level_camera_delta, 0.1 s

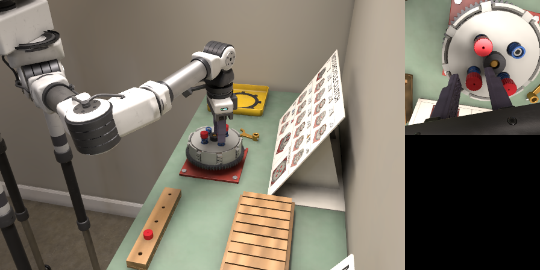R 30 567 916, 0 100 0, -19 0 98, 34. Base. Camera 685, -2 53 85, 100 3 0

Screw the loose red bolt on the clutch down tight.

R500501500499468500466
